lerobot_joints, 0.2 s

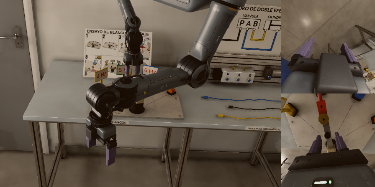R joints -43 60 -53 118 15 -49 -3, -22 -281 152, 0 -1 -100, -90 43 0, 44. L joints 15 -2 -8 80 3 -95 6, 518 183 242, 0 0 -100, 0 -100 0, 94. Torso joints 787. Base. Camera 949 779 925, -60 -61 -53, -74 67 7
{"right_j1.pos": -42.7, "right_j2.pos": 60.2, "right_j3.pos": -53.4, "right_j4.pos": 117.8, "right_j5.pos": 14.5, "right_j6.pos": -49.1, "right_j7.pos": -3.3, "right_grip.pos": 47, "left_j1.pos": 15.3, "left_j2.pos": -1.9, "left_j3.pos": -7.8, "left_j4.pos": 79.5, "left_j5.pos": 2.6, "left_j6.pos": -94.9, "left_j7.pos": 5.5, "left_grip.pos": 100, "t1.pos": 786.6, "forward.pos": 0.0, "left.pos": 0.0, "turn_left.pos": 0.0}

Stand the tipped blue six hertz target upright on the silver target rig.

{"right_j1.pos": -41.1, "right_j2.pos": 57.8, "right_j3.pos": -53.0, "right_j4.pos": 113.6, "right_j5.pos": 11.6, "right_j6.pos": -47.0, "right_j7.pos": -2.2, "right_grip.pos": 32, "left_j1.pos": 15.3, "left_j2.pos": -1.9, "left_j3.pos": -7.8, "left_j4.pos": 79.5, "left_j5.pos": 2.5, "left_j6.pos": -94.9, "left_j7.pos": 5.5, "left_grip.pos": 100, "t1.pos": 786.6, "forward.pos": -0.1, "left.pos": -0.1, "turn_left.pos": 0.0}
